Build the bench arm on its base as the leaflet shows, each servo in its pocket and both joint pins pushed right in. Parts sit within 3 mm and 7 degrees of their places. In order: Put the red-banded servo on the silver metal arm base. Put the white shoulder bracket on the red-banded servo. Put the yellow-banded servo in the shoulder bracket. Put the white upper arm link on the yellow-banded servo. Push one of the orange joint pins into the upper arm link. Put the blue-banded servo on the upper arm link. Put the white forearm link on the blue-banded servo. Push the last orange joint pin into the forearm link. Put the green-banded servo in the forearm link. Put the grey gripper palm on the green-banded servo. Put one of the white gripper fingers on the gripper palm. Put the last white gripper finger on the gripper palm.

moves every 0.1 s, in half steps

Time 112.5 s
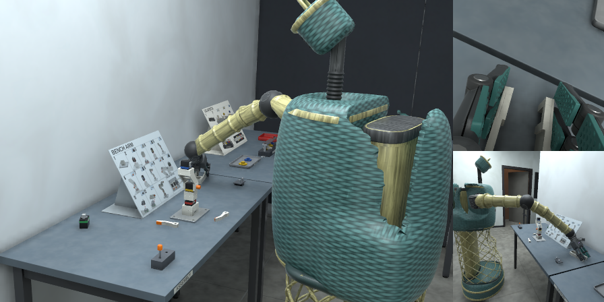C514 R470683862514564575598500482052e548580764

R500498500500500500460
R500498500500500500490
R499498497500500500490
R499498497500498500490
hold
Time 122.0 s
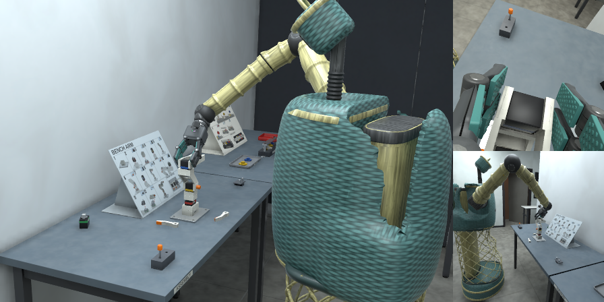C514 R462629719473565429407499536064e571516749

hold
hold
hold
hold
R501488503
R503476508
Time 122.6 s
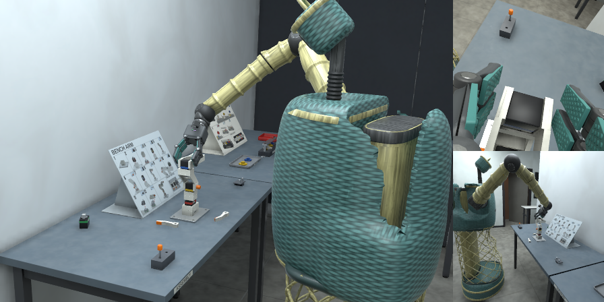C514 R462628720473565429407499536066e572516749

R501460503503498499500
R494450489505496498500
R478462454513492495500
R467484423520488493500e442448437
R459500407525486493500e426450424
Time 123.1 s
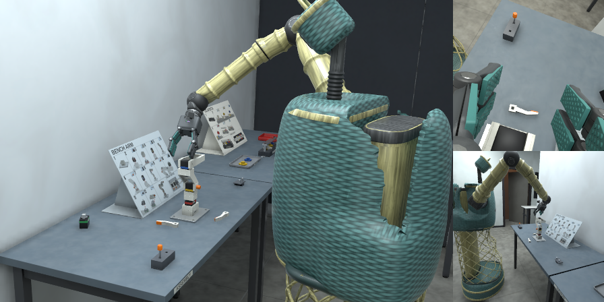C514 R457619709480574435404499529066e566505739

R460506408526484494500e418450410
R463510411528482494500e414452399
R461514412530482495500e415458393
R462520410530484495500e415466387
R461524412529484497500e419472382
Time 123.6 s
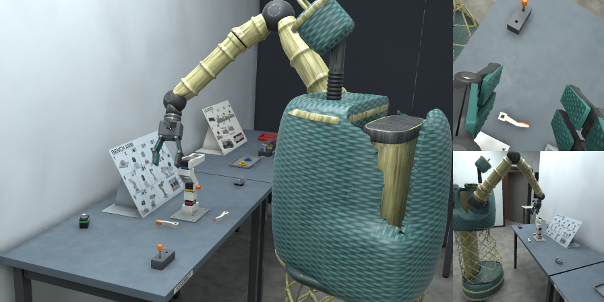C514 R446624684494589456401499513066e543493712

R460528414529484499500e422482381
R462532415527484498500e427492385
R467534423522488498500e436500400
R471532434515492500500e448504418
R480524455508494501500e465508449
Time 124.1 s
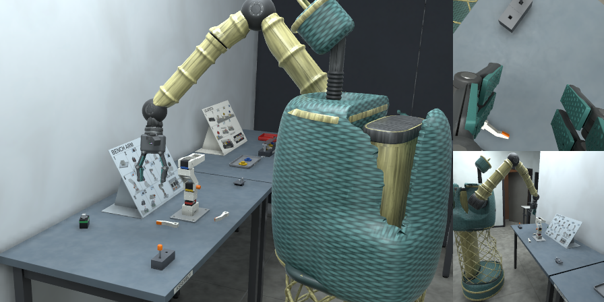C514 R436633664500597474400500500066e524491683

R489514474e483508478
R496506490e493504495
Re498500499
hold
hold
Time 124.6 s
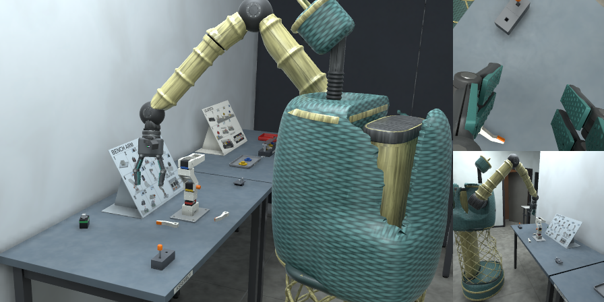C514 R435634661499597474400499500066e521492680

B496500499
B484500499
B470500500
B457500500
B450500500
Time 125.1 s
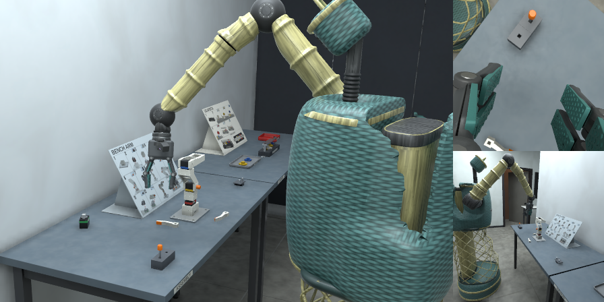C514 R448634653499597474400499500066e531492673

B450500500
B455500500
R497502501 B465500500
B480500500
hold
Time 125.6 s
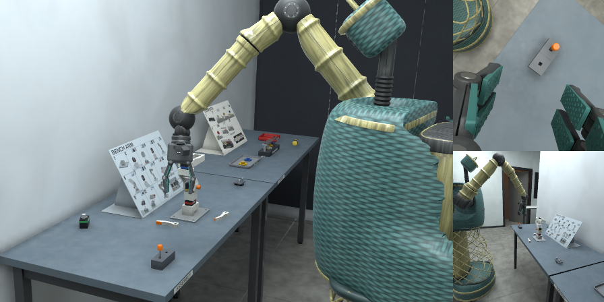C514 R463633642499597475400499500066e548492661

hold
hold
hold
hold
hold
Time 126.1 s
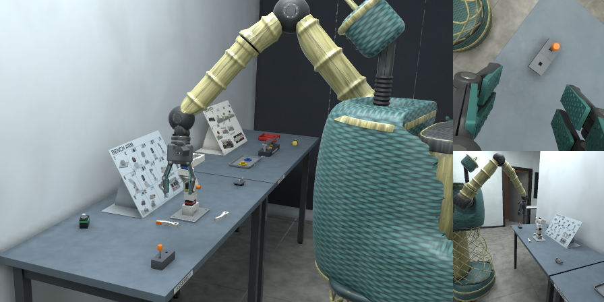C514 R462634642499597474400499500066e548492661

hold
R497504492
R494510482504498502487
R484524470508496501500
R479532461511494500500
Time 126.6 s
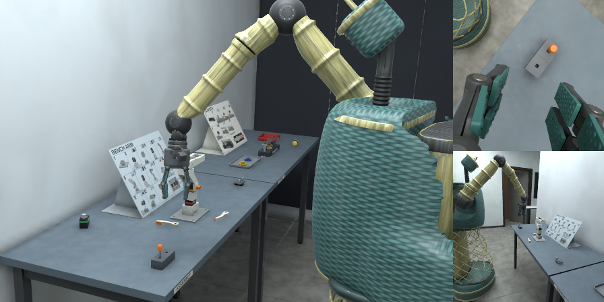C514 R460638638499597478400499498053e545494656

R486524470e478518491
Re497516549
R503498503500500500500e507516572
Re508522575
R499500497e507526572
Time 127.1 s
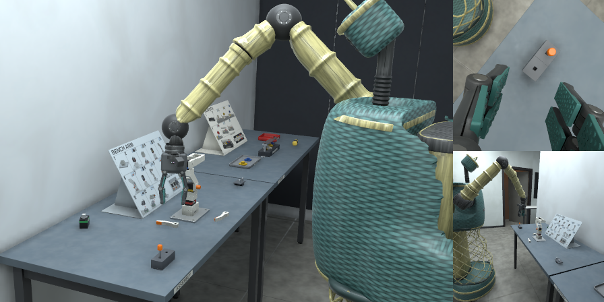C514 R459640635500598480400499496053e543498666

Re508528570
R500500500e505532571
Re505536571
R500502500e505540571
Re505546571
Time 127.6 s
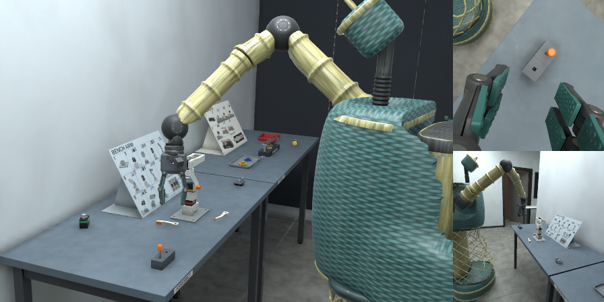C514 R458640635500598480400499497053e545507685

R499504493502498501485e500544558
R487522473508494501500e471530497
R473544445517490501500e441514428
R465556429521488502500
R468560432521488502500e434518403
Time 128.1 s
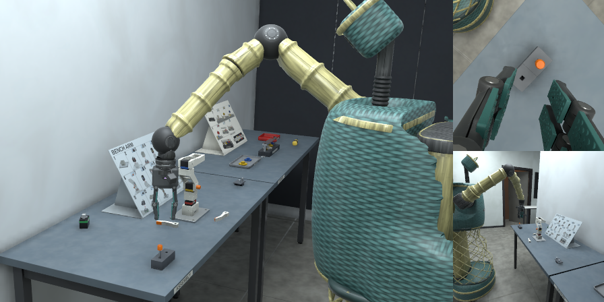C514 R452649623500600492401499489038e535515679

R477558456516490502500e444526427
R487556475512494503500e458524444
R493544486
R499530491
R501512498
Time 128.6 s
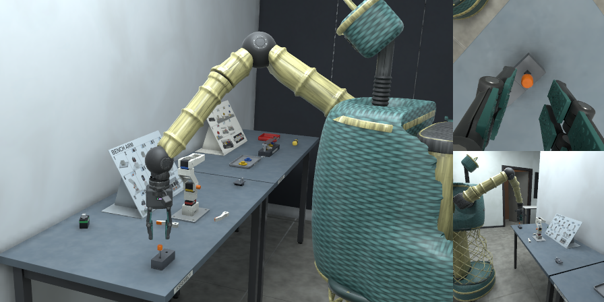C514 R450661618500600499401499485038e525521666

hold
hold
hold
hold
hold
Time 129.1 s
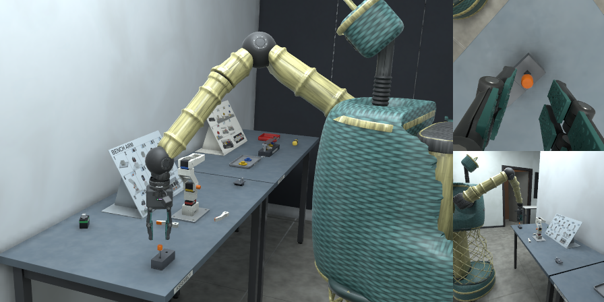C514 R450661618499600499401499485038e525521666

R500508500500498500500
R501516498
R501528498
R501536498499498502500
R503536499e486520498
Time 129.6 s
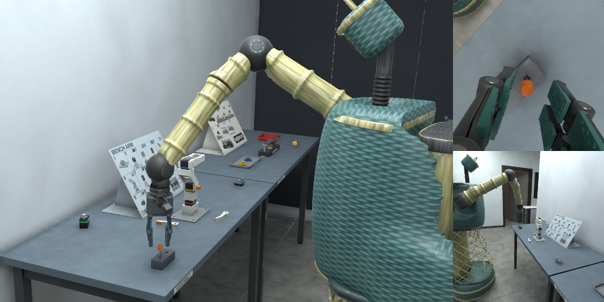C514 R450668618499600499401498483038e523524665

R503528499500500500488e489518500
R501518498
R501510498
R500502500
hold
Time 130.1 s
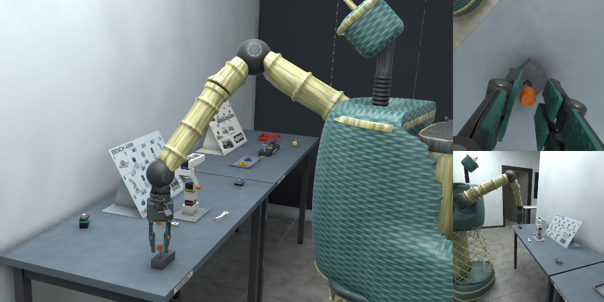C514 R450671618499600499401499484026e521526665

R500500500500500500474
hold
hold
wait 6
R501498498
hold
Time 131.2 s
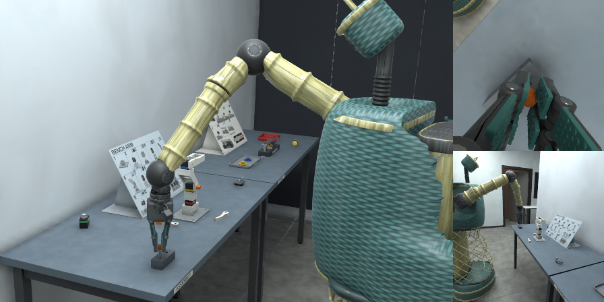C514 R450671618499600499401499484011e521526664

hold
hold
R500494500
R500486500
R500472500
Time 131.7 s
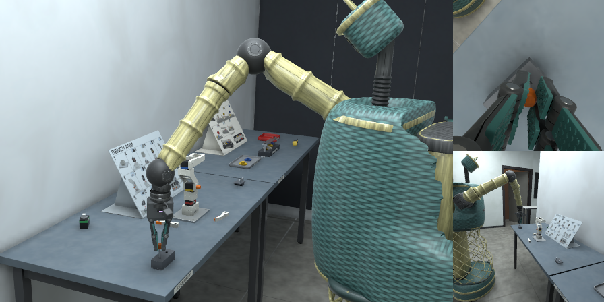C514 R450670618499600499401499484011e521525664

R500460500
R504448506494508500500e524476530
R507446514488514497500e532480552
R515456532483522499500e539488573
R520470545479528498500
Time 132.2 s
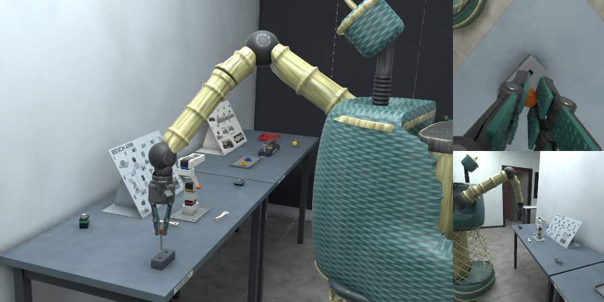C514 R452658621499600492400498494011e529519674

R522480550477528499500
R522486550476530501500
R524490547476530501500
R520490545477530503500e553514587
R519490543479530504500e555516581
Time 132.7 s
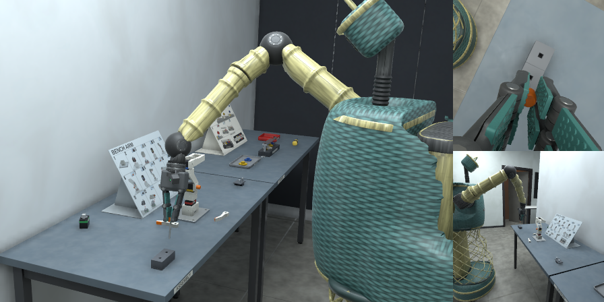C514 R458653634492596472403498522011e543521698

R518490540478528506500e557514576
R518490540477528508500e558514570
R516488539479530509500e561512567
R516488539479530509500e561514562
R516490539481530509500e560514558
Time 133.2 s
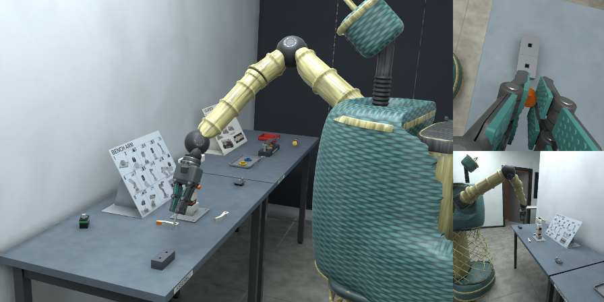C514 R462650646475587457413499549011e559524716

R514490538480530511500e559514555
R515490537481528514500e560512549
R515490537483530515500e560512544
R517490537483530515500e557512539
R514488538483528515500
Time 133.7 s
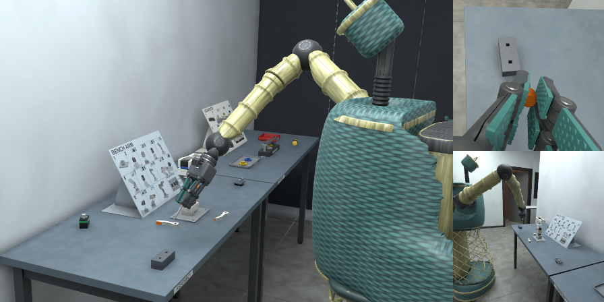C514 R467648656452575454430499572011e576527728

R514490538484530517500
R514492538486530518500
R515490537488530519500
R515490537490530520500
R514490538490530520500e535510519
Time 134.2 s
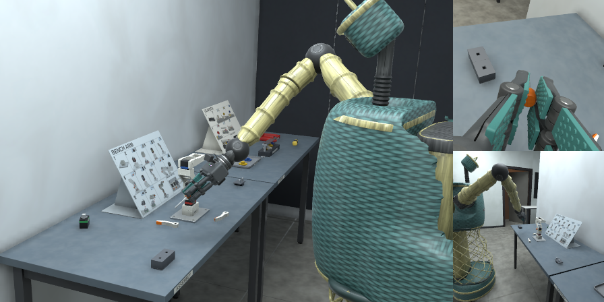C514 R471645667429559462453500588011e589530736

R514490540490530520500
R515490541492530520500
R516490539493530521500
R515488541495530522500
R517490542495530522500
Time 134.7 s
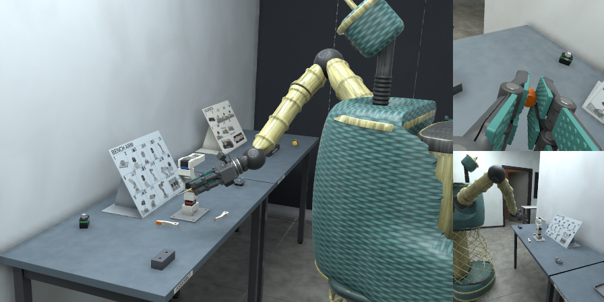C514 R475642679411541481480500598011e598536742

R517490542497530523500e520534519
R518488546499532523500e515532517
R518488544499530523500e512538518
R518488546502530522500e512542518
R519488549502530522500e510544517
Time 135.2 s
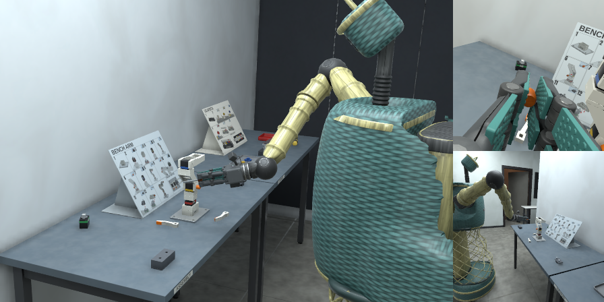C514 R481639691403521508508500600011e604546747

R522486552503530523500
R523484555505530524500
R523486555506530522500
R523486553506526518500
R517488542504516510500
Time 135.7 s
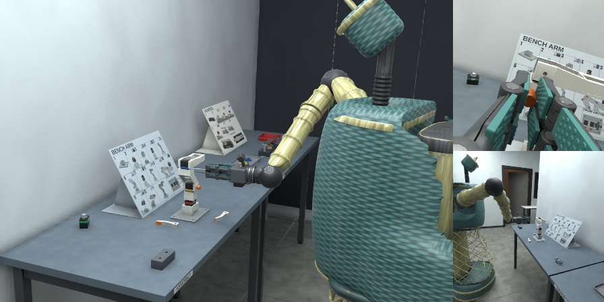C514 R487635706406502534534501594011e608556751

R512492529502506505500
R505496515
hold
hold
hold
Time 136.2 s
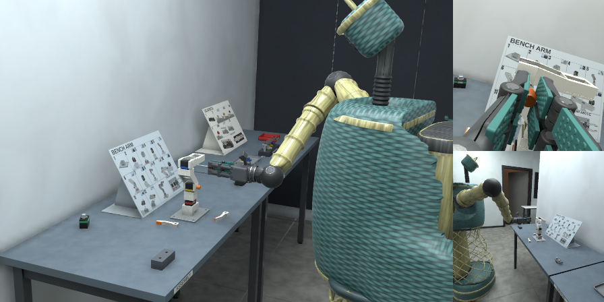C514 R489634711407499536536500593011e611557752

hold
hold
R494498498
R489496500499500497500e488488493
R485496500
R482494501499502497500
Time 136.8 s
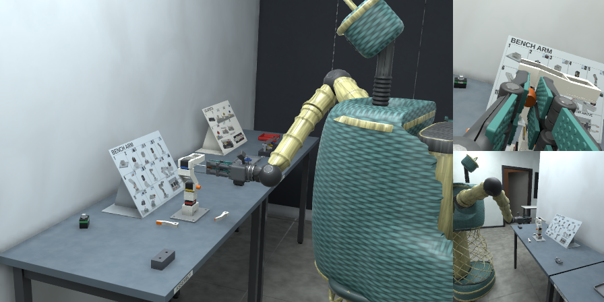C514 R487633711407500536536501593011e609555751

R483496504
R485498505
R487500505
R487500505
R488500502
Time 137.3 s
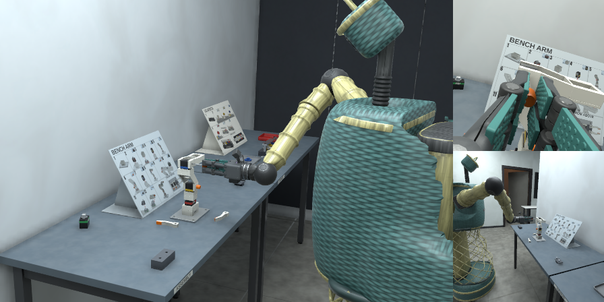C514 R483633712407501537537501593011e607554750

R491500501
hold
hold
hold
R496500500
R490500502
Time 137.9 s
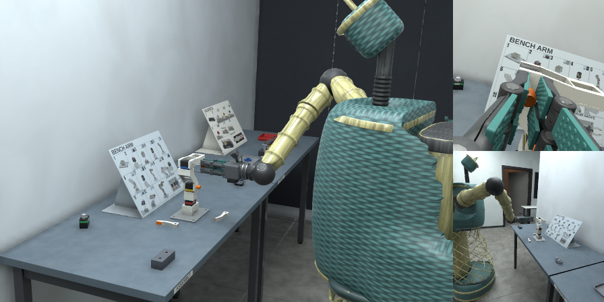C514 R481633712407501537537501593011e606554750

R482500506
R480500507
R482500506
R488498504
hold
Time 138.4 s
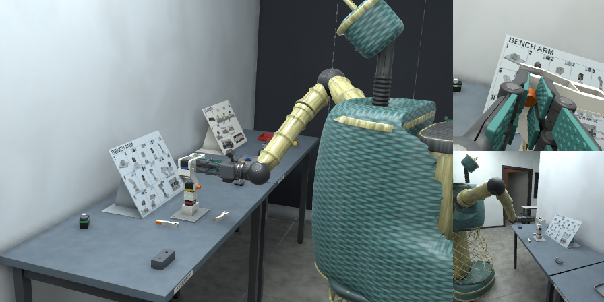C514 R477633714407501537537501593011e603555750

hold
R500500500
hold
hold
R496500500
R488500502
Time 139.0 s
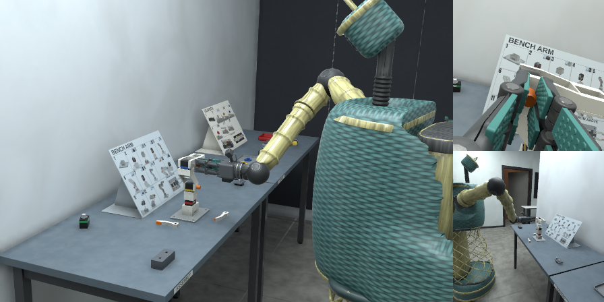C514 R476633715407501537537501593011e603555750

R481500505
R477500508
R480500507
R487500505
R492500503
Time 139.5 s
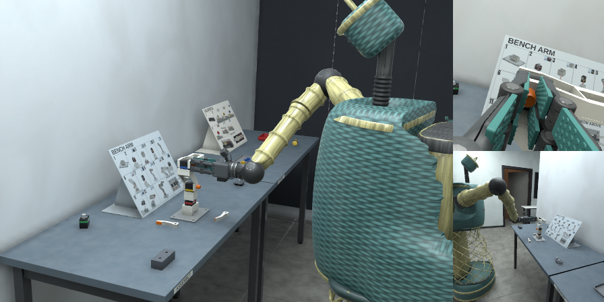C514 R472633716407501537537501593011e600555749

R495500502
hold
hold
R497500501502500501519
R500500500
hold
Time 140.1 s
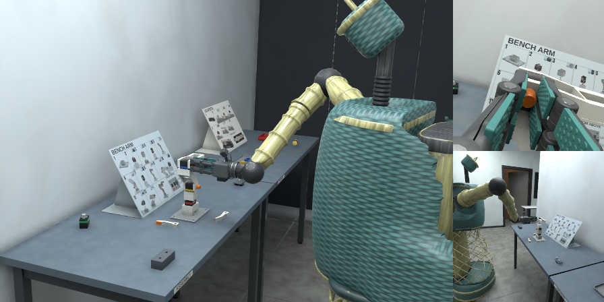C514 R472633716407501537537500593022e600555749

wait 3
R498500499
hold
hold
R511500494e506494502
R526500485e512496503
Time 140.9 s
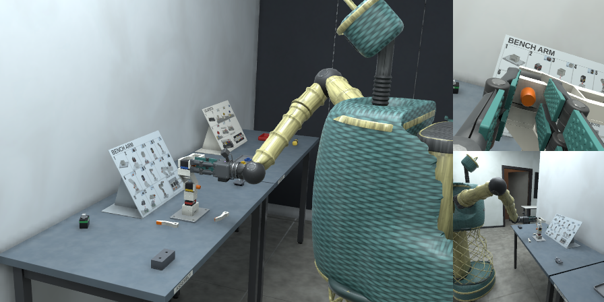C514 R474633715407501537537500593030e600554749

R540502467499498497500e516496502
R539506449496496494500e510494502
R493510439495490487500e472480488
R442518432494482478500e439464475
R417522433493478471500e428452464
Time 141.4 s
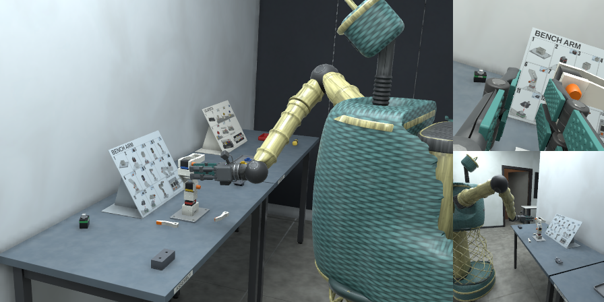C514 R471637701405514527528500596030e596550747

R424518438492478468500e435446458
R431514441493478469500e439442455
R434514444495476470500e437440448
R432516444496476468500e435438443
R431516443497478466500e430440434
